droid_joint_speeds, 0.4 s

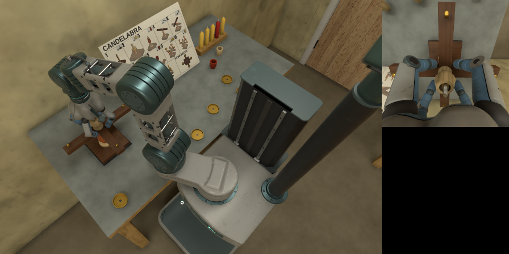R joints 63 11 -1 118 -1 63 -29, 225 -436 159, 1 1 -100, 73 -69 0, 60, tips 0 -38 157, 38 0 157, 0 41 157, -39 0 157. Torso joints 595. Base. Camera 330 137 938, -37 -36 -86, -71 71 1

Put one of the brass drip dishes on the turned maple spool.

[0.00, 0.00, -0.01, -0.02, 0.00, 0.02, 0.00, 0.65, 0.000, 0.000, 0.000, 0.000, 0.000, 0.000, 0.000, 0.000, 0.000, 0.000, 0.000, 0.000, 0.000, 0.000, 0.000, 0.000]
